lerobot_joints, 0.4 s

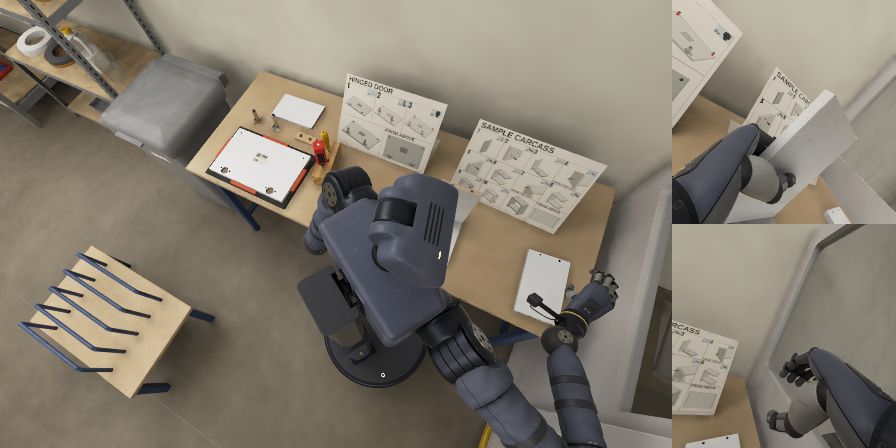R joints 30 84 -59 134 -24 -37 115, 498 -262 314, 60 30 -74, 78 -2 62, 49, tips 15 15 124, 21 79 125, 4 79 125, -12 80 121, -28 81 109. L joints -25 8 3 101 -48 24 134, 441 178 132, 57 -81 -11, -82 -55 -15, 9, tips 15 -33 124, 20 -58 125, 0 -56 125, -12 -54 122, -28 -54 110. Torso joints 820. Base. Camera -95 -177 1282, 11 40 -91, 86 -50 -11
{"right_j1.pos": 30.4, "right_j2.pos": 84.4, "right_j3.pos": -58.6, "right_j4.pos": 134.2, "right_j5.pos": -24.2, "right_j6.pos": -37.2, "right_j7.pos": 115.1, "right_grip.pos": 51, "right_thumb_x.pos": 15.1, "right_thumb_y.pos": 14.8, "right_thumb_z.pos": 124.1, "right_index_x.pos": 21.3, "right_index_y.pos": 79.0, "right_index_z.pos": 124.9, "right_middle_x.pos": 3.9, "right_middle_y.pos": 79.2, "right_middle_z.pos": 124.9, "right_ring_x.pos": -12.3, "right_ring_y.pos": 79.9, "right_ring_z.pos": 121.1, "right_little_x.pos": -28.0, "right_little_y.pos": 81.2, "right_little_z.pos": 108.9, "left_j1.pos": -25.2, "left_j2.pos": 7.8, "left_j3.pos": 3.1, "left_j4.pos": 101.2, "left_j5.pos": -48.1, "left_j6.pos": 24.2, "left_j7.pos": 133.6, "left_grip.pos": 9, "left_thumb_x.pos": 14.8, "left_thumb_y.pos": -32.9, "left_thumb_z.pos": 123.7, "left_index_x.pos": 19.8, "left_index_y.pos": -57.9, "left_index_z.pos": 124.8, "left_middle_x.pos": 0.4, "left_middle_y.pos": -55.5, "left_middle_z.pos": 124.8, "left_ring_x.pos": -12.1, "left_ring_y.pos": -53.8, "left_ring_z.pos": 122.2, "left_little_x.pos": -28.0, "left_little_y.pos": -54.3, "left_little_z.pos": 109.6, "t1.pos": 820.2, "forward.pos": 0.0, "left.pos": 0.0, "turn_left.pos": 0.0}

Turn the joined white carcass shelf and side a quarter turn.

{"right_j1.pos": 30.4, "right_j2.pos": 84.4, "right_j3.pos": -58.6, "right_j4.pos": 134.2, "right_j5.pos": -24.4, "right_j6.pos": -37.2, "right_j7.pos": 115.3, "right_grip.pos": 51, "right_thumb_x.pos": 15.0, "right_thumb_y.pos": 14.9, "right_thumb_z.pos": 124.1, "right_index_x.pos": 21.3, "right_index_y.pos": 79.0, "right_index_z.pos": 124.9, "right_middle_x.pos": 3.1, "right_middle_y.pos": 79.0, "right_middle_z.pos": 124.9, "right_ring_x.pos": -12.3, "right_ring_y.pos": 79.9, "right_ring_z.pos": 121.1, "right_little_x.pos": -27.8, "right_little_y.pos": 81.0, "right_little_z.pos": 109.0, "left_j1.pos": -24.5, "left_j2.pos": 6.2, "left_j3.pos": 5.6, "left_j4.pos": 95.5, "left_j5.pos": -38.8, "left_j6.pos": 32.8, "left_j7.pos": 127.2, "left_grip.pos": 0, "left_thumb_x.pos": 21.4, "left_thumb_y.pos": -77.7, "left_thumb_z.pos": 97.1, "left_index_x.pos": 19.7, "left_index_y.pos": -32.2, "left_index_z.pos": 112.0, "left_middle_x.pos": 4.8, "left_middle_y.pos": -41.2, "left_middle_z.pos": 116.9, "left_ring_x.pos": -10.9, "left_ring_y.pos": -46.3, "left_ring_z.pos": 119.0, "left_little_x.pos": -27.9, "left_little_y.pos": -54.2, "left_little_z.pos": 109.6, "t1.pos": 820.2, "forward.pos": 0.0, "left.pos": 0.0, "turn_left.pos": 0.0}
